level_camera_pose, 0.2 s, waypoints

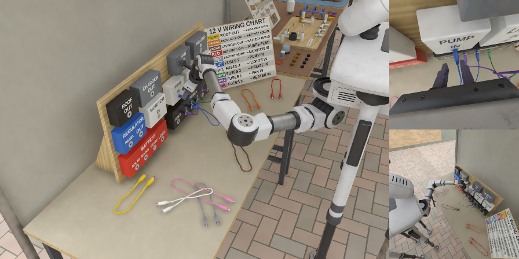R -74 834 1345, -38 85 36, 45 -17 88, 28. Base. Camera 1051, -3 61 79, 100 4 0
R481708586462585536545483588028 B500500500

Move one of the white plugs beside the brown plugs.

R487706577461586533542485589028
